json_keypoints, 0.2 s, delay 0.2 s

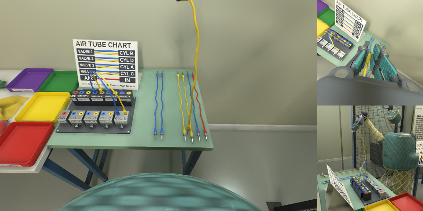R 600 -52 1374, 63 23 -74, 34 -94 0, 12. Camera 128 1 1455, 65 1 -76, 2 -100 0
{"arm": {"points": [524.0, -79.1, 1462.6, 594.2, -36.6, 1373.5, 605.2, -67.1, 1373.5]}}

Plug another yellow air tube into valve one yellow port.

{"arm": {"points": [524.1, -79.2, 1462.7, 596.3, -42.6, 1373.6, 603.1, -61.4, 1373.6]}}
